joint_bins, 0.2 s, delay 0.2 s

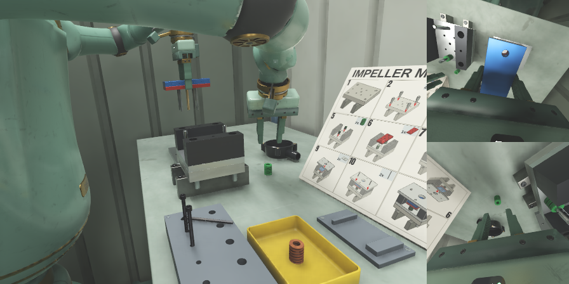R joints 94 2 -98 63 -107 72 -31, 571 77 111, 11 32 -94, -94 34 1, 35. L joints 102 65 -80 120 142 -125 -80, 416 297 245, 0 0 -100, -1 100 0, 56. Torso joints 305. Base. Camera 265 -479 287, 26 92 -27, 95 -29 -7

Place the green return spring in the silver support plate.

121 118 127 112 129 125 121 81 128 128 128 128 128 128 128 106 128 128 128 128
